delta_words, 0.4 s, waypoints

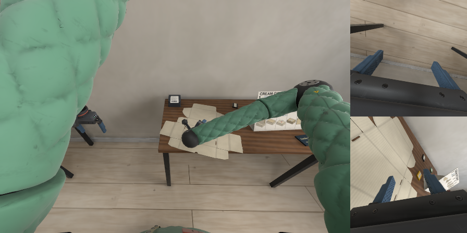R 169 539 514, 45 40 79, 40 -89 22, 65. L -456 493 433, 0 100 0, -100 0 0, 110. Base. Head 0 41. Camera 696, 0 67 74, 100 0 0

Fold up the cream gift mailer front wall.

R right 16 down 14 near 19 tipaway 6 ccw 6 tipright 7 L left 1 down 1 tipaway 0 B500501500 E502500
